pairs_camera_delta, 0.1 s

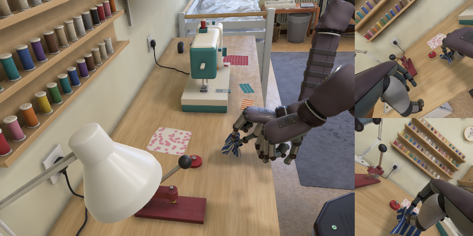R 190 69 928, -56 64 53, -82 -54 -21, 0, tips 15 26 140, 17 41 141, 7 38 65, -9 37 57, -23 35 52. L 257 107 728, 8 83 55, 98 4 -20, 20, tips 15 -16 140, 15 -67 140, 6 -35 80, -9 -32 70, -22 -32 62. Camera 674, -8 -83 -55

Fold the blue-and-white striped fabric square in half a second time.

R: position x=-8 y=-18 z=-11 rotation rx=-1.0 ry=+3.4 rz=-4.9 thumb thumb_x=+1 thumb_y=+10 thumb_z=-2 index index_x=+1 index_y=-9 index_z=-5 middle middle_x=+0 middle_y=+0 middle_z=+0 ring ring_x=+0 ring_y=+0 ring_z=+0 little little_x=+0 little_y=-1 little_z=+0 | L: position x=+0 y=+0 z=+0 rotation rx=+0.0 ry=+0.1 rz=+0.0 grip=-1 thumb thumb_x=+0 thumb_y=+0 thumb_z=+0 index index_x=+0 index_y=+0 index_z=+0 middle middle_x=+0 middle_y=+0 middle_z=+0 ring ring_x=+0 ring_y=+0 ring_z=+0
